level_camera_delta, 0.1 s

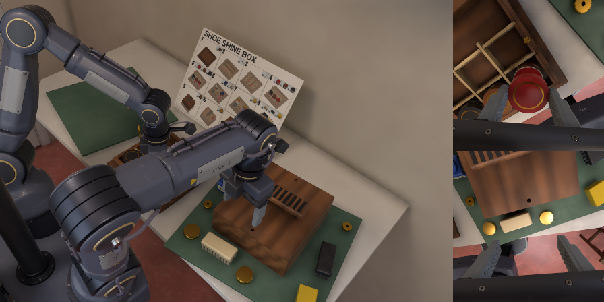R 73 701 524, 0 100 0, 68 0 -73, 80. L -141 829 742, -1 100 0, 11 0 -99, 56. Base. Camera 1825, 4 71 70, 100 -5 0

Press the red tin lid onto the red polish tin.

R500500500 L501503500500500501490 B500500500
